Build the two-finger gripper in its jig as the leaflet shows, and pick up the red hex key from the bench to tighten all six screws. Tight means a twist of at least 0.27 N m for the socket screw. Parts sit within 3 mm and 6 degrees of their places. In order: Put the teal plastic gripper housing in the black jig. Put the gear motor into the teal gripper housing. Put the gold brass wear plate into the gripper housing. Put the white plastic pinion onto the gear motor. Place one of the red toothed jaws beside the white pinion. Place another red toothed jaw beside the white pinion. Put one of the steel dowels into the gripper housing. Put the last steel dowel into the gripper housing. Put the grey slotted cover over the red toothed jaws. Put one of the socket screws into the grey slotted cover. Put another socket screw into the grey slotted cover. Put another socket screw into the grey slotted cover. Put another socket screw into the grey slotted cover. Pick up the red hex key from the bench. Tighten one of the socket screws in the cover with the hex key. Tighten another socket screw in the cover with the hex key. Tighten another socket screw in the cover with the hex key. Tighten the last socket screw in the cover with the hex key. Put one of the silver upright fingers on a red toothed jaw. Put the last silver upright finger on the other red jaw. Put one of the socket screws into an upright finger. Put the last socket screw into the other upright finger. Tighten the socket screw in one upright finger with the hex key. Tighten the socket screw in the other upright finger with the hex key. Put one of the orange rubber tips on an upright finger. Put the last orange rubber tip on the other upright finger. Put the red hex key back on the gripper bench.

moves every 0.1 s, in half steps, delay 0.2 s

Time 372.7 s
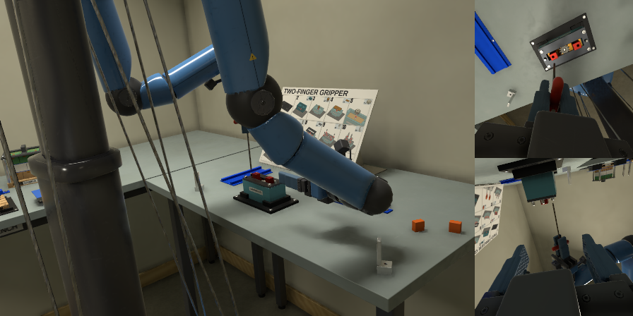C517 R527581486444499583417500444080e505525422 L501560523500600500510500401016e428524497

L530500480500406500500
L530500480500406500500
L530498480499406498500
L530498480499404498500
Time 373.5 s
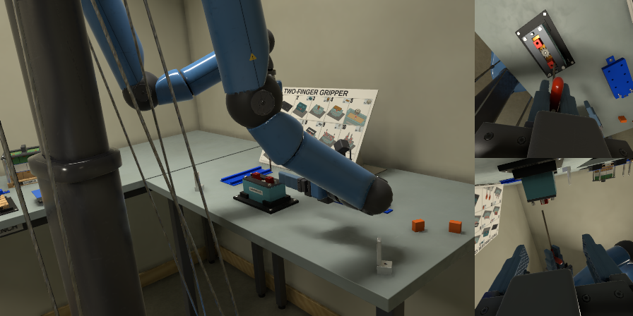C517 R527581486444499583417500444080e505525422 L515560514500600500600500499016e439522498

L518508487499408498500
L512510493499422498500
L506510495500440500500
L502510499500452500500
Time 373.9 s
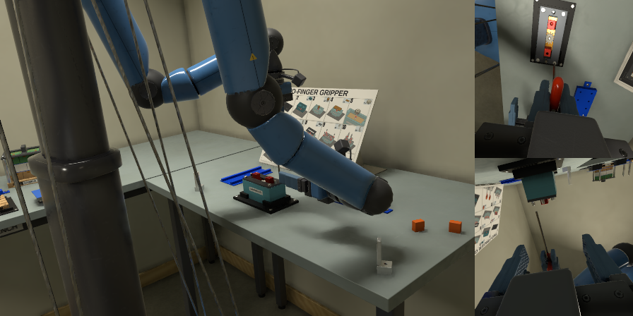C517 R527581486444499583417500444080e505525422 L519561511500600499577500564016e443521497

L500510500500458500500
L500508500500470500500
L500504500500480500500
L500502500500490500500
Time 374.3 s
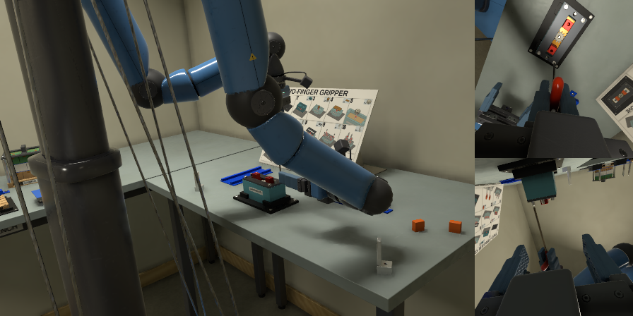C517 R527581486444499583417500444080e505525422 L520564510500600499550500587016e443521497

hold
hold
hold
L499498498
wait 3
L500502500
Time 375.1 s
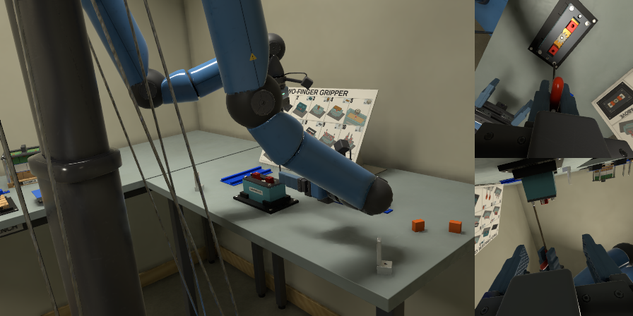C517 R527581486444499583417500444080e505525422 L520564510500600499544500590016e443521497

L500504500500498500500
hold
L500502500
L500504500
L500504500500502500500
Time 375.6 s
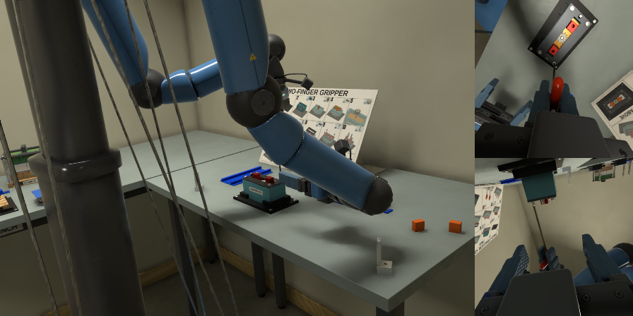C517 R527581486444499583417500444080e505525422 L520565510500600499543500590016e443521497

L499502498500510500500
L499502498500518500500
L500502500500522500500
L500502500500522500500
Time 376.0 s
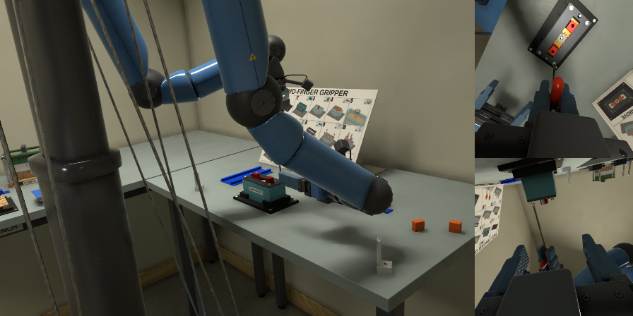C517 R527581486444499583417500444080e505525422 L520565510500600500546500589016e443522497

L500502500500514500500
hold
hold
L500502500500514500500
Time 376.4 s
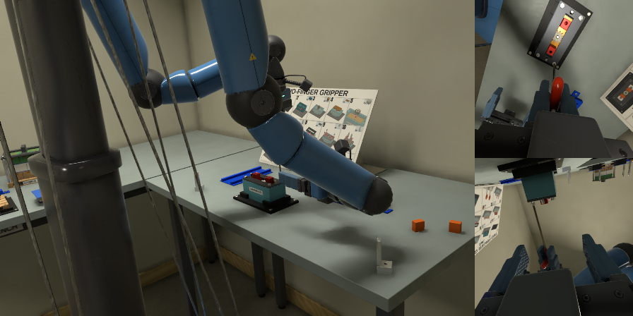C517 R527581486444499583417500444080e505525422 L520565510500600500559500581016e443522497

L500502500500530500500
L500502500500548500500
L500502500500564500500
L500502500500580500500
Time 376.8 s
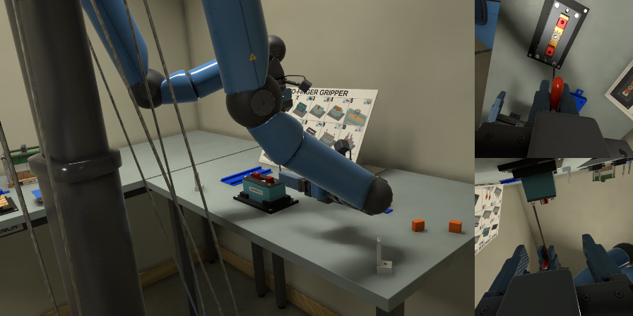C517 R527581486444499583417500444080e505525422 L520565510500600500571500570016e443521497

L500502500499592498500
L500502500499596498500
L500502500500596500500
L500502500500598500500
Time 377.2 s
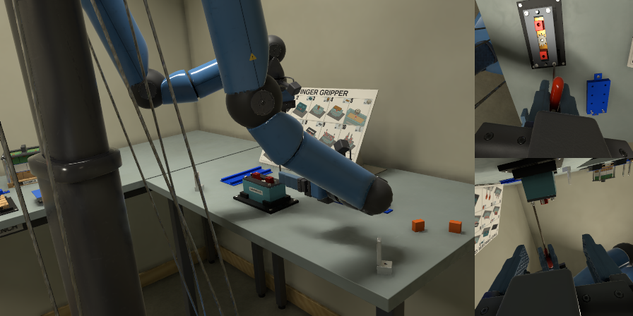C517 R527581486444499583417500444080e505525422 L520565510500600500597500524016e443522497

L500502500500598500500
L500502500500598500500
L500502500500598500500
L500502500500598500500
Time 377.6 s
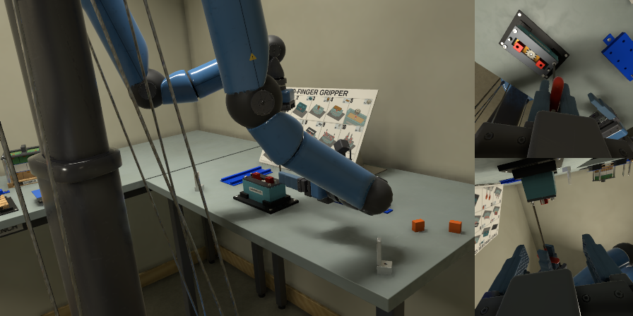C517 R527581486444499583417500444080e505525422 L520565511500600500588500452016e443522497

L500500500499596498500
L500502500500596500500
L500502500500598500500
L500502500500598500500
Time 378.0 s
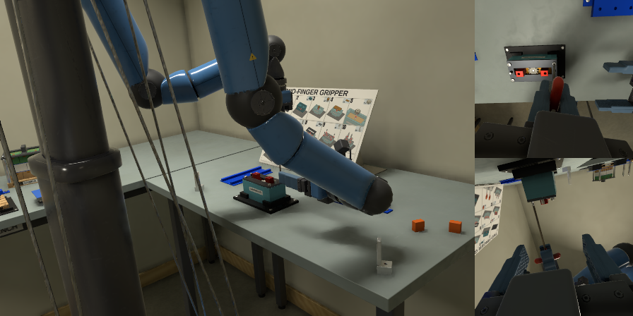C517 R527581486444499583417500444080e505525422 L520565511500600500523500403016e443522497

L500502500500596500500
L500502500500596500500
L500502500500596500500
L499500498500596500500
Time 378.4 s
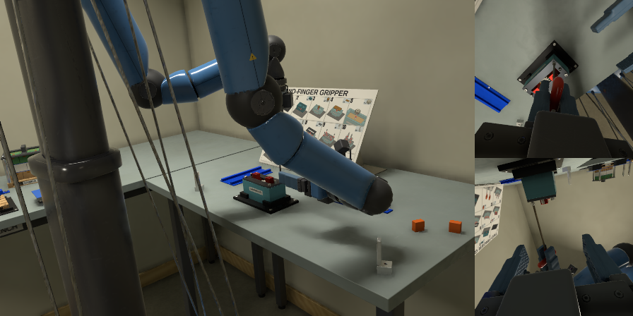C517 R527581486444499583417500444080e505525422 L520565511500600500459500409016e443521497

L499500498500596500500
L500500500500596500500
L500500500500598500500
L500500500500598500500
